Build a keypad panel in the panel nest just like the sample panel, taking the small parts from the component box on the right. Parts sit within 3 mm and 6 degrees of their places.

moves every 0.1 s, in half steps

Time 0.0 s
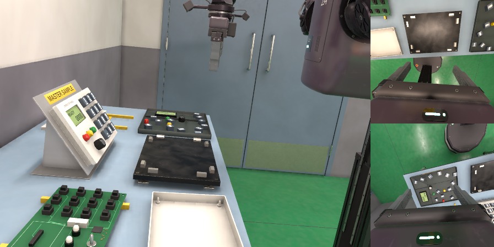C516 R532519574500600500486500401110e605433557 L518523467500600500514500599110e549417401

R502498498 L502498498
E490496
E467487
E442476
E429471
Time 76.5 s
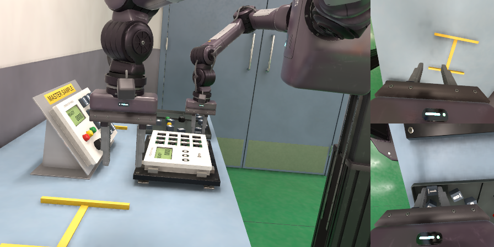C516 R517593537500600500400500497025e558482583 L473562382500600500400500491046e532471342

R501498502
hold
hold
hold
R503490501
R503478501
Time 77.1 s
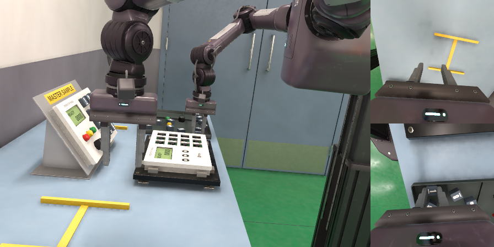C516 R517592537500600500400500497025e559482584 L473562382500600500400500491046e532471342

R502458499
R501440497
R496432488
R490432476
R479446455
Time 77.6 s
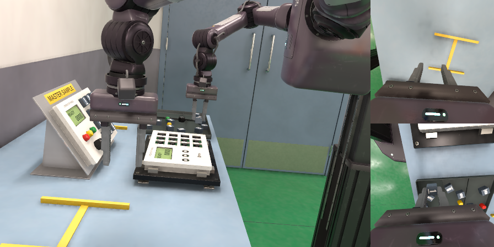C516 R515577535500600500400500497025e561477584 L473561382500600500400500491046e532471342

R468464435e432476461
R462480418500502500500
R455492406
R455498402
R453498402
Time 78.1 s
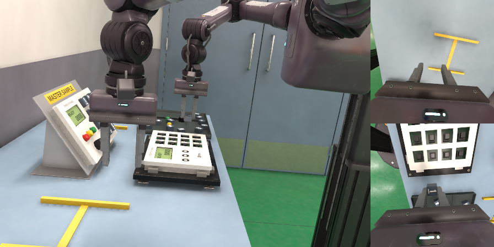C516 R504572512500600500400500498025e539474570 L473562382500600500400500491046e532471343

R453496402498502501500
R454498404
R454498404
R455500406e452494403
R460506419e462484407
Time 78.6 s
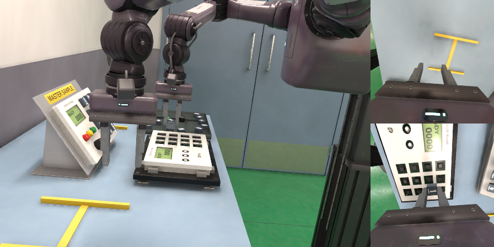C516 R490572485500600500400500499025e523474546 L473562382500600500400500491046e532471342

R468512435e473496419
R479518455498502501500
R488520473498502501500
R495518491
R500514500
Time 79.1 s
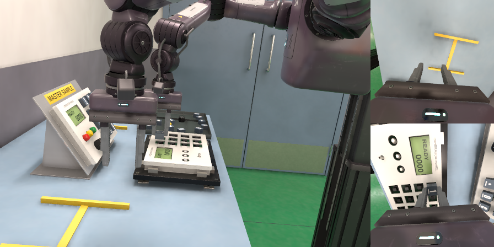C516 R484576474500600500400500499025e518476533 L473562382500600500400500491046e532471342

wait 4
R504500503
hold
R504498503
hold
hold
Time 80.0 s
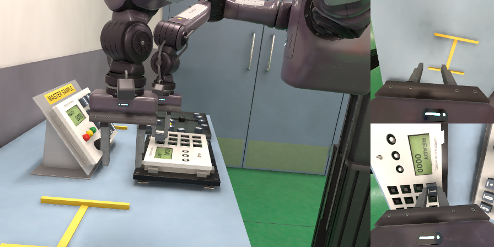C516 R484577474500600500400500499025e518476533 L473562382500600500400500491046e532471342

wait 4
R505500504
R505502506502500499500
R505506506
R504508503
R503508501
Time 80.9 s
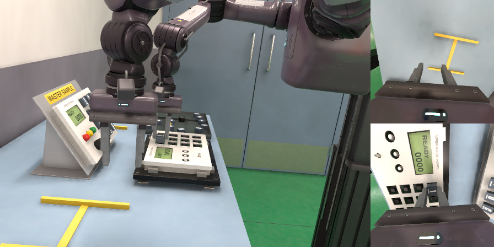C516 R485579475501600500400501499025e518477532 L473562382500600500400500491046e532471342

R503508501
R504508503
R502508504
R504512503
R503514501
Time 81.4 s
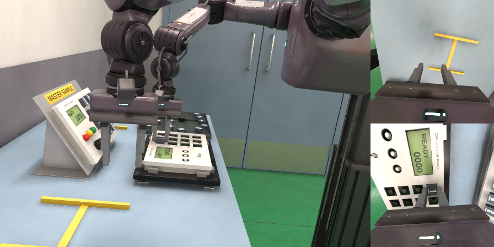C516 R485581475500600500400500500025e518478532 L473561382500600500400500491046e532471342

R503512501
R503516501
R503520501
R504522503500500500500
R501500502
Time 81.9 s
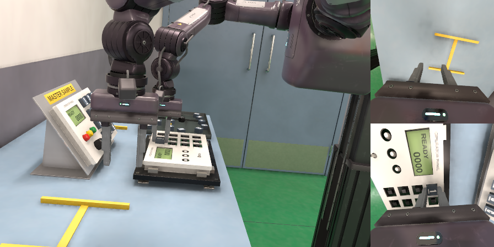C516 R485581475500600500400500500025e518479532 L474561382500600500400500491046e531471343

hold
hold
hold
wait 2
R503500501500500500510
R505500502500500500504
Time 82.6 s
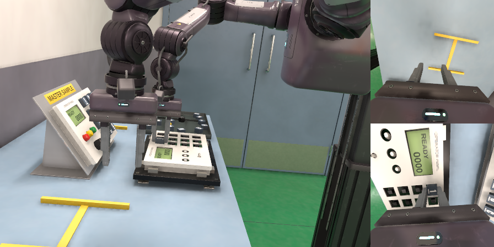C516 R484581475500600500400500499025e518479532 L473561382500600500400500491046e532471343

hold
hold
hold
hold
hold
R501492502
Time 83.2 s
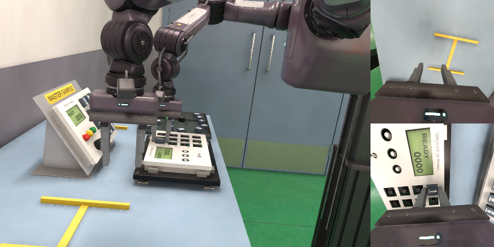C516 R485581475500600500400500499029e518479532 L473562382500600500400500491046e532471342

R501482502
R504468503
R504458507500502500500
R507456521
R511460539500504500509
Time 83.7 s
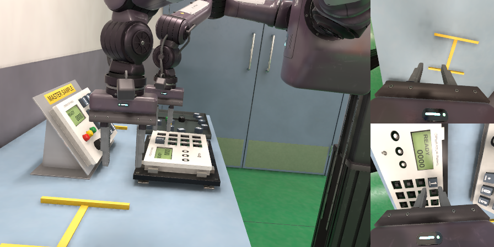C516 R485572478500600501400500501029e519474535 L473562382500600500400500491046e532471342

R517472563500506500500
R521486584500508500500
R524498598500508500500
R527502603500508500500
R526504606500510500500
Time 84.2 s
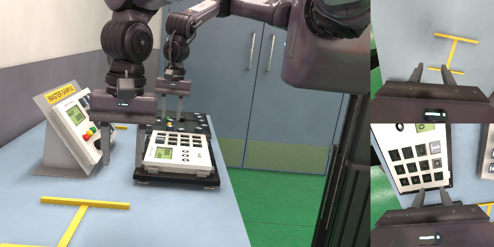C516 R491570502500600500400500508038e528471556 L473561382500600500400500491046e532471342

R528506605500510500500
R528506605500510500500
R527506608500510500500e563496564
R526504606500510500500
R526504606500510500500
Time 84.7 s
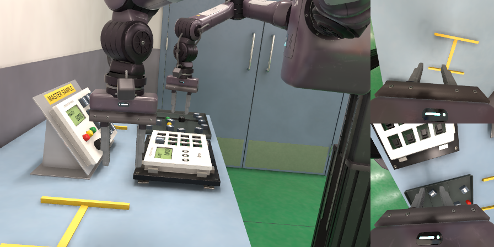C516 R499572531500600500402500518038e546471575 L473562382500600500400500491046e532471342

R527506608500510500500
R527506608502510499500
R526504606502510499500
R525504604500510500500
R527506603500510500500
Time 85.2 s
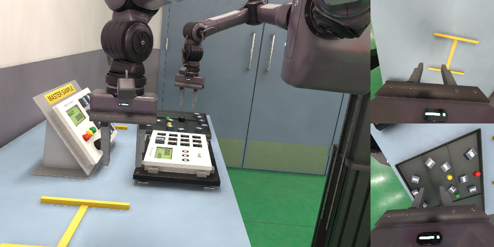C516 R506573560500600500404500527038e566474586 L473561382500600500400500491046e532471342

R528506605500510500500e551504516
R526504606500508500500
R526504606503508501500
R528504605502510499500
R527504603500510500500
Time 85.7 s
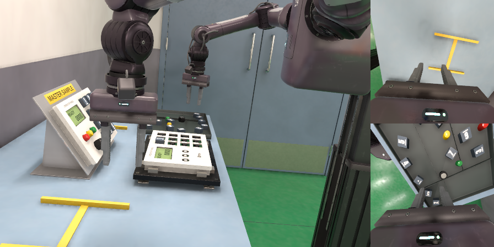C516 R513575589500600500407500536038e581477590 L473561382500600500400500491046e532472342

R524508598500510500500
R522512590502508499500
R519520571503506501500
R515530551501506502500
R509532529
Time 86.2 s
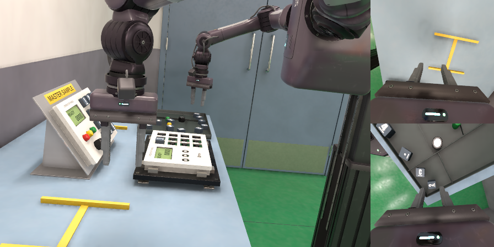C516 R518581609500600499409500542038e583479591 L473561382500600500400500491046e532472343

R504532512
R502524504e483512498
R502514499e491510500
Re495506498
hold
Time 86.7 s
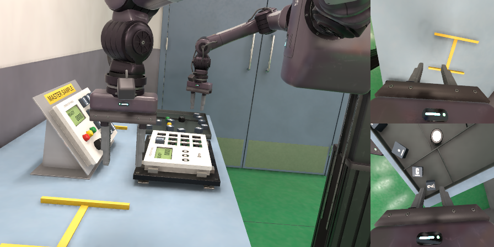C516 R518586610500600500409500542038e581481590 L473561382500600500400500491046e532471343

R502498499
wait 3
R501498497
R502498495
hold
hold
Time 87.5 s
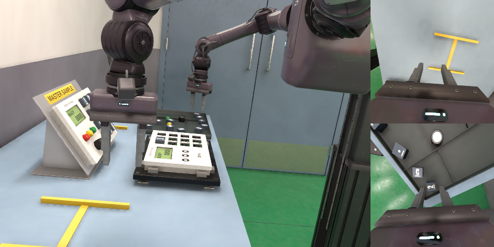C516 R518586610499600500409500542038e581481590 L473561382500600500400500491046e532471343

hold
R503506496502498499500
R503514494502496499500
R505520493499496498500
R504522495
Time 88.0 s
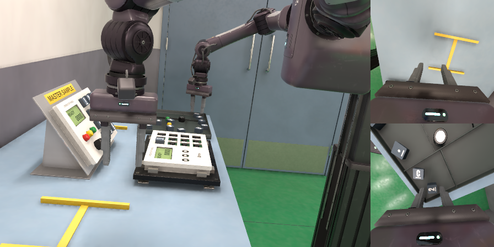C516 R518590609501600500408501540038e580482590 L473561382500600500400500491046e532471343

R503520496
R504516498
hold
R502500499
R501498497501498502462
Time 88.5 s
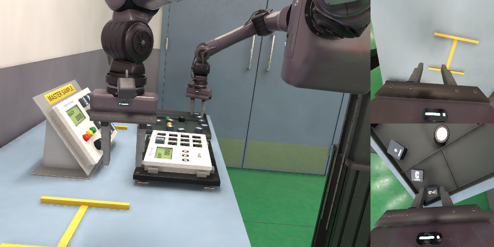C516 R518593609500600500408500540038e579483590 L473561382500600500400500491046e532471343

hold
R502498499500500500500
hold
hold
hold
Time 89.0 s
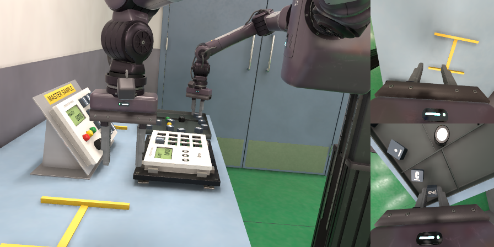C516 R518593609500600500408500539025e579483590 L473561382500600500400500491046e532471343

hold
hold
R502488499
R502476499
R502458499
R503442496500502500500
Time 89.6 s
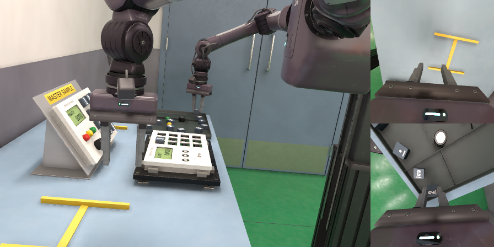C516 R518586609500600500408500539025e581482590 L473561382500600500400500491046e532471343

R499432485500508500500
R495430473500516500500
R490444451501530497500
R484462431501542497500
R479480412500552500500
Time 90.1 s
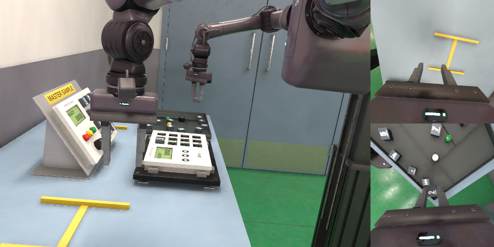C516 R515572596501600501422500563025e585480591 L473561382500600500400500491046e532471343

R476492402500560500500
R476498395500566500500e458492493
R474496394498568501500e452490491
R475496396498566501500e450492490
R476498395500566500500
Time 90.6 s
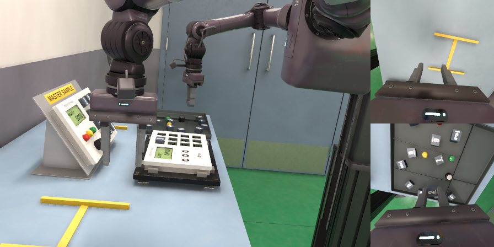C516 R507571568501600500472500596025e575478589 L473561382500600500400500491046e532471343

R476500393500566500500
R476500393500568500500
R475498396500568500500
R475496396498566501500e428496466
R475498396498566501500e422488455
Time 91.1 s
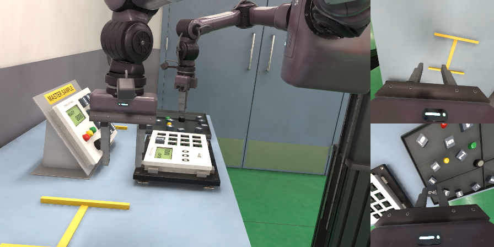C516 R500571539501600500534500594025e556478582 L473561382500600500400500491046e532471343

R475498396500568500500e417480444
R475496396500568500500e420482438
R476498398501566502500e429492438
R476498398501566502500e431494428
R475496396498566501500e435496423
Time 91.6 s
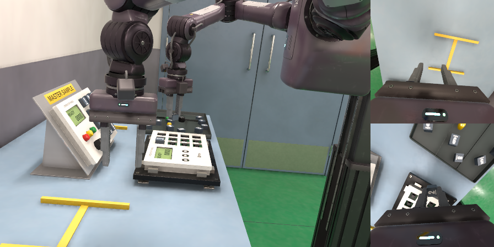C516 R492571510500600500583500555025e536474566 L473561382500600500400500491046e532472342

R476498398498566501500e440500421
R478502403500564500500e447504420
R480506414500556500500e457510426
R483516430498546501500e468522440
R489520454498532501500
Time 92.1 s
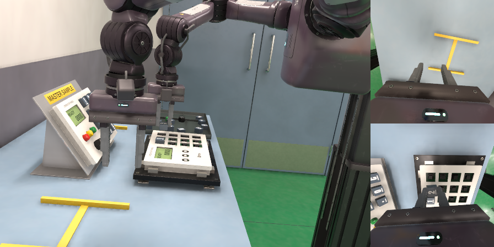C516 R485573486500600499600500507025e523476546 L473562382500600500400500491046e532471342

R495522473500520500500
R499518489501510502500
R502512499
R503506501498500501500
hold
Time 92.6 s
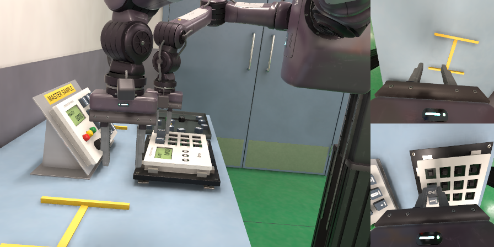C516 R485577484500600499600500500025e521480542 L473562382500600500400500491046e532471343

hold
hold
hold
hold
R503498505
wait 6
R503500501
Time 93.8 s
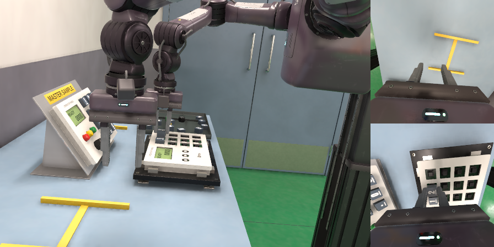C516 R485577484500600499600500500025e521480543 L473562382500600500400500491046e532471342

R501502502502500499500
R501506502
R503508501501500502500
R504508503
R504508503
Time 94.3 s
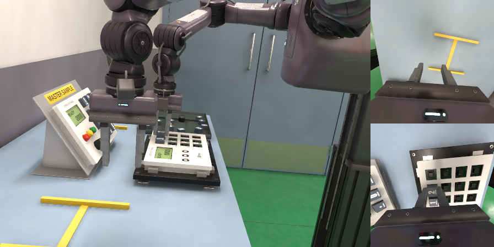C516 R484579484500600500600500500025e521481542 L473562382500600500400500491046e532471342

R503508501
R503508501
R503508501
R501508502
R501512502
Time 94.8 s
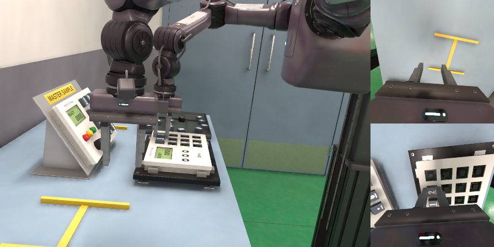C516 R485581484500600500600500500025e520482541 L473561382500600500400500491046e532471343

R502516504
R504520503
R504522503
R504524503
R501500502
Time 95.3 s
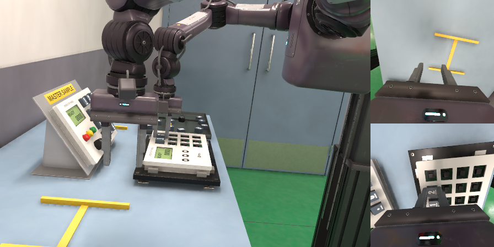C516 R484581484500600500600500500025e520482541 L474561382500600500400500491046e531471343

hold
hold
hold
hold
hold
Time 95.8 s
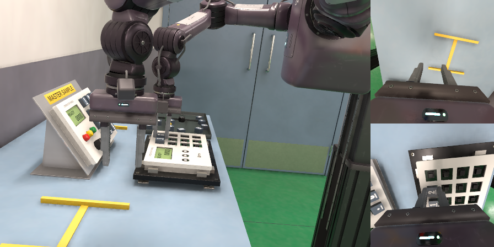C516 R484581484500600500600500501025e520482541 L473561382500600500400500491046e532471343

R504500503500500500510
R504500503500500500504
hold
hold
hold
hold
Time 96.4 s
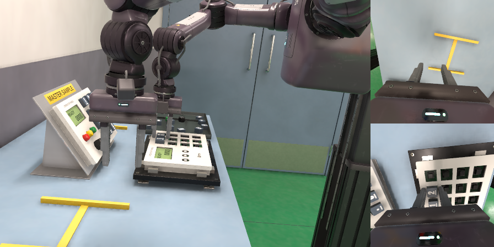C516 R485581484500600500600500501029e521482542 L473562382500600500400500491046e532471342

hold
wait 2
R503492501
R503482501
R502468504
R500458509e502464504
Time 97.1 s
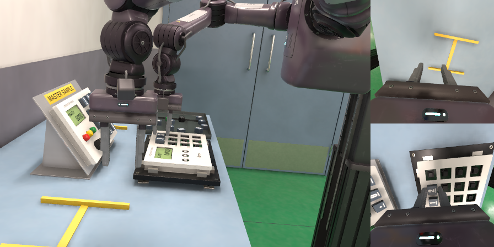C516 R484578484500600500600500500029e521480542 L473562382500600500400500491046e532471342

R500456525e507454512
R496460545500498500509e513462525
R492476570e520478537
R488492590
R486500602500498500500
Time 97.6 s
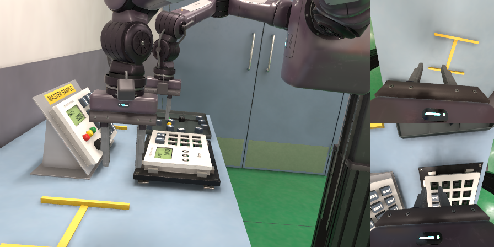C516 R482570499500600500600500501033e526472552 L473562382500600500400500491046e532471343

R487506608500496500500
R485508609
R485508609500498500500
R485508609500496500500e527498533
R484508612e523496526
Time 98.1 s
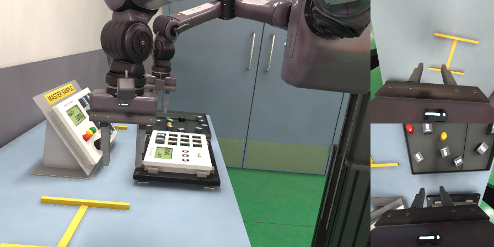C516 R478572529500600500600500505038e535472565 L473561382500600500400500491046e532471342

R483508610500498500500e516500518
R485508609500496500500
R485508609
R485508609501498502500
R488510606500498500500e499526503
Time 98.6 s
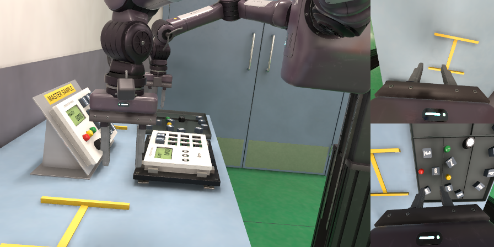C516 R473575559500600500600500507038e540473571 L473562382500600500400500491046e532471342

R488514599500498500500
R490522580501498502500
R492530558e486536487
R497534533e484538486
R501534515e484528483 Le496502505
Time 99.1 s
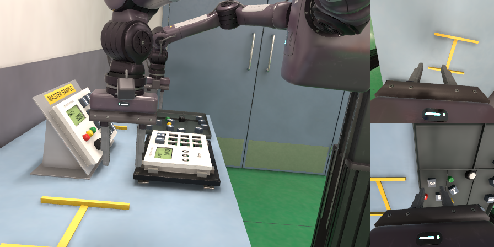C516 R471582579500600500600500509038e539481570 L473561382500600500400500491046e532470343

R500526504e486520487
R503516501
R502504499500500500500
hold
hold
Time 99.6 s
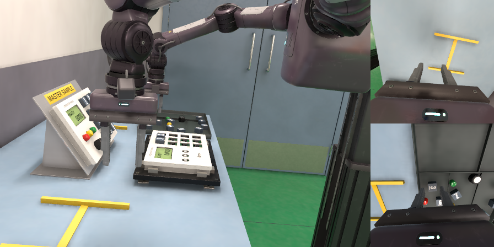C516 R470586579500600500600500509038e537483568 L473561382500600500400500491046e532471342

hold
hold
R504498498
R504498495
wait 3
R503506501
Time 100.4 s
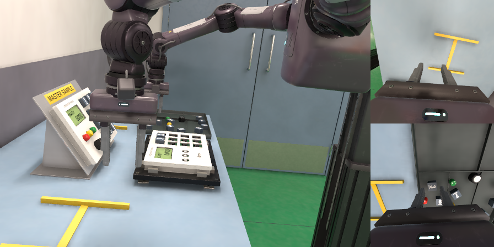C516 R470586579500600500600500509038e538483569 L473561382500600500400500491046e532471342

R504516498
R504522498
R504522498
R504520498
R502514499
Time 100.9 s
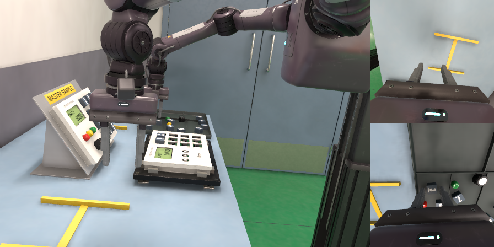C516 R471592578500600500600500509038e537487567 L473562382500600500400500491046e532471342

R502506499
R504502500
hold
R504498500500500500462
hold
hold
